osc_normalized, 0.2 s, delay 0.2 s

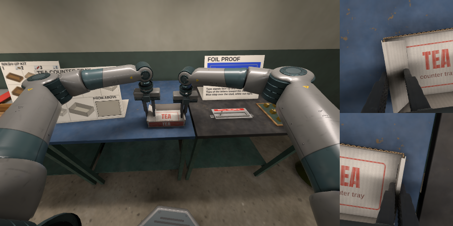R 646 -24 16, 1 0 -100, 14 -99 0, 6. L 615 170 41, 0 0 -100, 14 -99 0, 30. Base. Head 6 43. Camera 139 9 509, 72 7 -69, 10 -100 0

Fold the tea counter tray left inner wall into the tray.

[0.000, 0.000, 0.000, 0.000, 0.000, 0.000, 0.92, -0.002, 0.020, -0.003, -0.004, 0.003, 0.000, 0.72, 0.000, 0.000, 0.000, 0.000, 0.000]
